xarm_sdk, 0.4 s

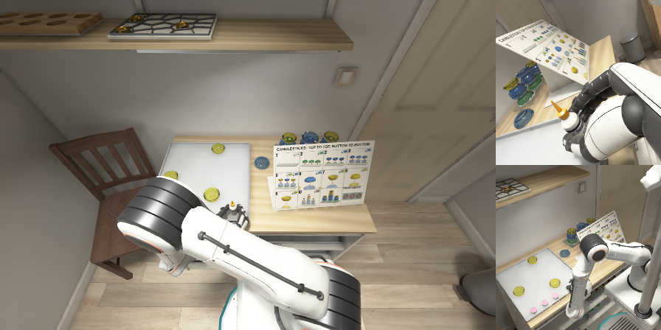R 410 216 54, 91 -17 -38, -18 -98 2, 28, tips 21 38 177, 34 86 178, 9 88 178, -14 59 84, -30 58 76. Base. Head 0 50. Camera 17 159 828, 64 0 -77, 0 -100 0
arm.set_servo_cartesian([410.5, 216.2, 54.3, 177.7, -67.8, -8.3])
arm.set_gripper_position(172)
arm.move_thumb(21.4, 38.3, 176.8)
arm.move_index(33.6, 86.4, 177.8)
arm.move_middle(8.7, 88.1, 177.7)
arm.move_ring(-13.9, 59.2, 83.7)
arm.move_little(-30.3, 57.9, 75.6)
base.move(0.0, 0.0, 0.0)
head.move(-0.1, 50.5)

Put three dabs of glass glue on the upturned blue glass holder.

arm.set_servo_cartesian([410.3, 216.8, 49.6, 177.8, -67.8, -8.4])
arm.set_gripper_position(77)
arm.move_thumb(22.3, 45.2, 176.0)
arm.move_index(33.1, 83.0, 176.9)
arm.move_middle(8.6, 85.0, 176.7)
arm.move_ring(-14.0, 59.1, 83.6)
arm.move_little(-29.8, 58.0, 75.8)
base.move(0.1, 0.0, 0.0)
